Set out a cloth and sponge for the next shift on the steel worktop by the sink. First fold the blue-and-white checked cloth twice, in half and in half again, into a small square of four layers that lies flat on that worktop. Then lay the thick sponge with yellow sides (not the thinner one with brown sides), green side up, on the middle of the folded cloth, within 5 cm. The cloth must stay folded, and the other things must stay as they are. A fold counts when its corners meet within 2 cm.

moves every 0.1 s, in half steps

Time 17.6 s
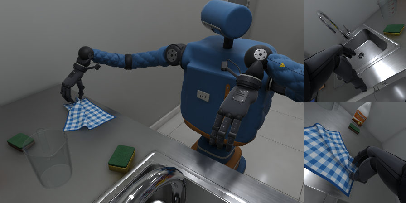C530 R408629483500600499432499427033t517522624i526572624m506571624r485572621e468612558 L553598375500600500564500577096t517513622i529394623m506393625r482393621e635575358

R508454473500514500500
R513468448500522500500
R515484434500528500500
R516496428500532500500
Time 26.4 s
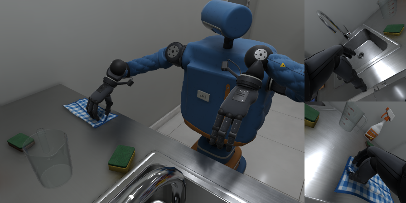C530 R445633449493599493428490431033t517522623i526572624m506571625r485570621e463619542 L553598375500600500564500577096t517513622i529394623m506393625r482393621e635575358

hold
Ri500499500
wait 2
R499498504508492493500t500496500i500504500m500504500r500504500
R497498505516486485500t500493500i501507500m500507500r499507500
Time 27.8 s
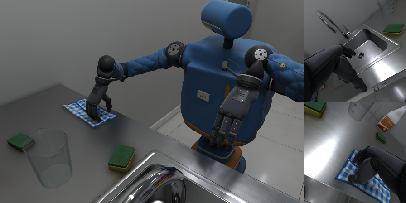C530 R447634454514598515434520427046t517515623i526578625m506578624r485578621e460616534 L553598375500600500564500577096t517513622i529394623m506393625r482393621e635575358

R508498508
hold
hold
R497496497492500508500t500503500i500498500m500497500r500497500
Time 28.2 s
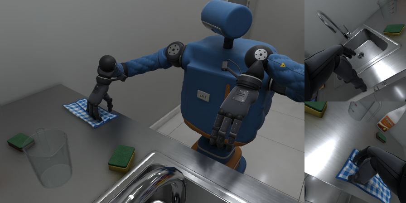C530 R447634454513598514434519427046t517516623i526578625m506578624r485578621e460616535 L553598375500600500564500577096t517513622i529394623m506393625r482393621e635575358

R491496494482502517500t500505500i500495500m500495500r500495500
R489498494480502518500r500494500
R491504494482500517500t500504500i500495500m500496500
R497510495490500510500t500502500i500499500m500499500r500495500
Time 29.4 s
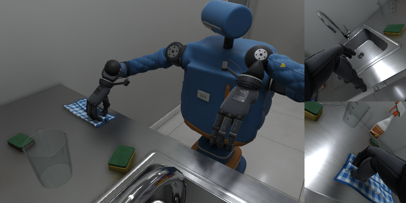C530 R444636452500600499432499426006t518539620i525560622m506563623r486564621e463617543 L553598375500600500564500577096t517513622i529394623m506393625r482393621e635575358

R499502496t503527487i499483494m500490497r500496500
R499500496t503520490m500492498r500496500
R498500498t502519492i499487496
R497500497t502517493i499488496m500494499r500497500
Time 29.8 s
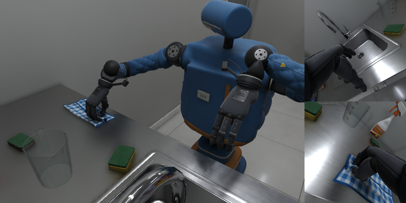C530 R443636451500600499432499426000t518542619i525558623m506559622r486559621e463618542 L553598375500600500564500577096t517513622i529394623m506393625r482393621e635575358

R497500495t502514495i499489497r500497500
R497502495t501510497i499491498m500495500r500497500
Rt500505499i499494499m500497500r500497500
Rt500502500i500496500m500498500r500497500
Rt500501500i500497500
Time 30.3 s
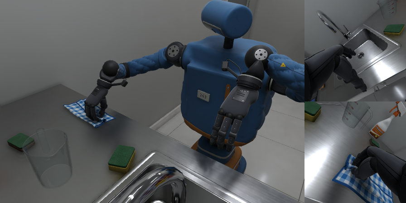C530 R442636450500600499432499426001t518539621i524557624m506558624r487555621e463618541 L553598375500600500564500577096t517513622i529394623m506393625r482393621e635575358

Rt500499501i500499500m500499500
Rt500498501r500499499
Rt500498501
Ri500501501m500500501r500499500
Rt500498501
R503498503502504498500t500495501i500505501m500504501r500504501
R504494501505508497500t499487501i501513501m500513501r499509500
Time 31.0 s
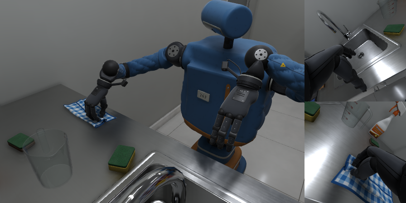C530 R442636450500600500431500428008t517534623i525558624m506559624r487555621e463618540 L553598375500600500564500577096t517513622i529394623m506393625r482393621e635575358

R503494503505506497500t499482500i502519500m500518500r498521500
R505494505505502497500t500483500i502518500m500517500r499516500
R508494508505502495500i501511500
R508494508508500493500t500495500r499508500
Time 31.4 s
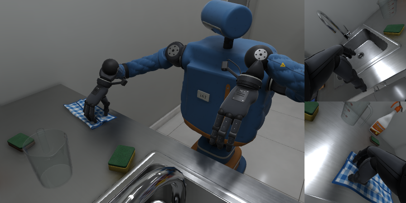C530 R443635451504600504429506430044t517516624i526577625m506577625r485573621e462618538 L553598375500600500564500577096t517513622i529394623m506393625r482393621e635575358

R507494506508500492500
R507496506508500492500
R509494506508500493500
R508492508508500493500
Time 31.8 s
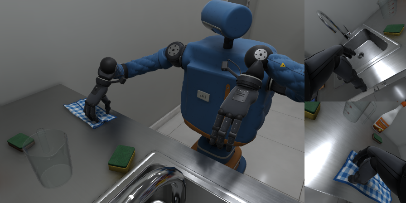C530 R445634452510599510430514430046t517515624i526578625m506578625r485578621e461618535 L553598375500600500564500577096t517513622i529394623m506393625r482393621e635575358

R508492508508500492500
R508492508508500492500
R507494506
R503496503
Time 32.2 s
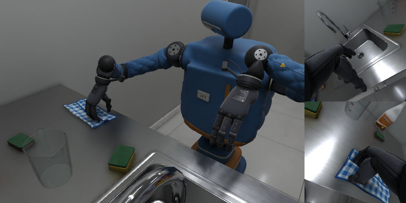C530 R446633453514598514431520431046t517515624i526578625m506578625r485578621e460617533 L553598375500600500564500577096t517513622i529394623m506393625r482393621e635575358

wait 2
R503498503
R507500506
R508496508
R508490508
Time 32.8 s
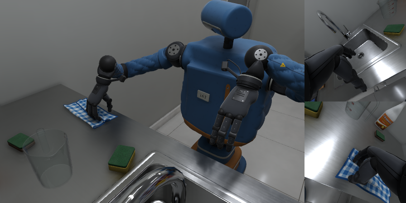C530 R447633454514598514431520431046t517515624i526578625m506578625r485578621e460617534 L553598375500600500564500577096t517513622i529394623m506393625r482393621e635575358

R508488508
R508488510
R510488510e498490510
R513490513e497482514
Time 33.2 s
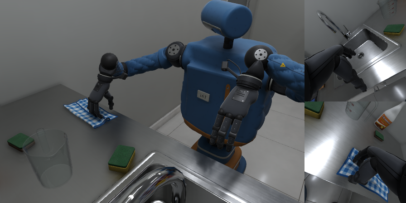C530 R448631456514598514431520431046t517515624i526578625m506578625r485578621e460615536 L553598375500600500564500577096t517513622i529394623m506393625r482393621e635575358

R517490516e498482518
R521492517e500484518
R525496518e501486515
R525502518
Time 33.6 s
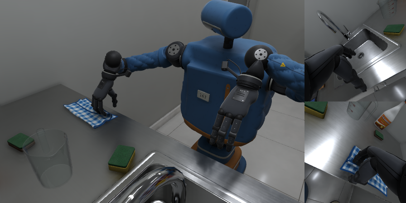C530 R453630460514598514431520431046t517515624i526578625m506578625r485578621e460611541 L553598375500600500564500577096t517513622i529394623m506393625r482393621e635575358

R525506518
R525508518
R520510513
R510512508
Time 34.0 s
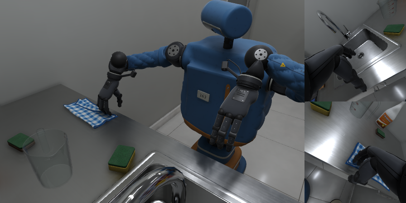C530 R457633463514598514431520431046t517515624i526578625m506578625r485578621e461610546 L553598375500600500564500577096t517513622i529394623m506393625r482393621e635575358

R505506505
hold
hold
R500476502t500504500i500497500m500497500r500497500
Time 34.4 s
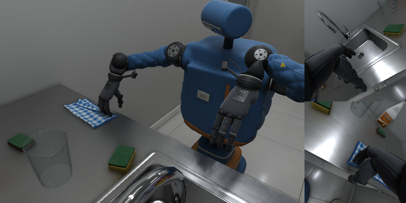C530 R458634463514598514431520431046t517515624i526578625m506578625r485578621e462610547 L553598375500600500564500577096t517513622i529394623m506393625r482393621e635575358

R490456506500498500500t500505500i500498500m500499500r501494500
R459462518t501514498i499493499m500496499
R428480529498500502500t500501500i500499500m500499500r500498500
R415494535497500503500t501508498i500494499m500496499r500496500
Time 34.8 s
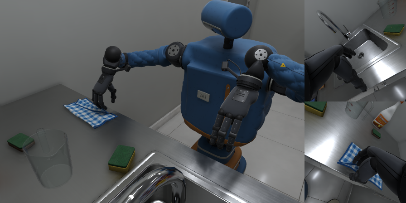C530 R449627467514598514431520430033t517525623i526573624m506575624r485573621e462605550 L553598375500600500564500577096t517513622i529394623m506393625r482393621e635575358

R410498536497498503500t500495501i500501501m500499501r500501500
R410498536497498503500
R412498536497498505500
R412498536497500505500
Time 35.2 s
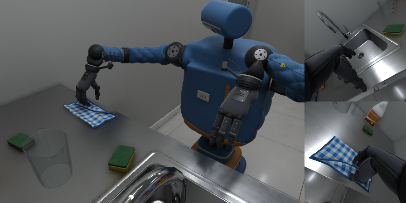C530 R428627474511599512432516429037t517520624i526574625m506574625r485573621e464600556 L553598375500600500564500577096t517513622i529394623m506393625r482393621e635575358

R417498535497500503500
R437498527
R459498518497500503500
R482496508
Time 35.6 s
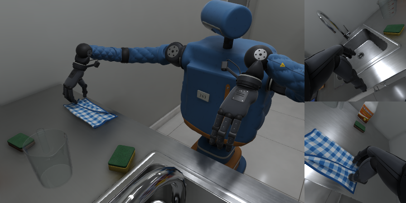C530 R413628480510599510432514428037t517520624i526574625m506574625r485574621e464601556 L553598375500600500564500577096t517513622i529394623m506393625r482393621e635575358

R497496503
hold
hold
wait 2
R506496501
